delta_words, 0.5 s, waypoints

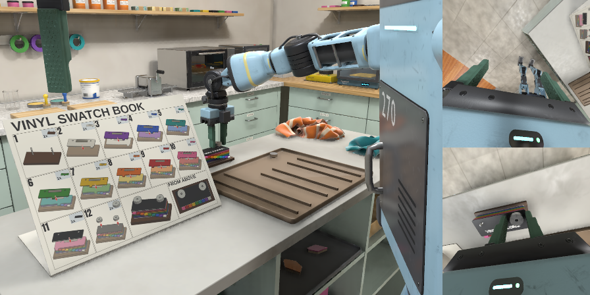R -13 376 1232, 0 100 0, 73 0 68, 38. L -166 49 307, 0 100 0, 19 0 98, 110. Base. Camera 434, 0 30 95, 100 0 0

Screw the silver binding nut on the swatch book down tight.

R right 0 close 38 B500500500
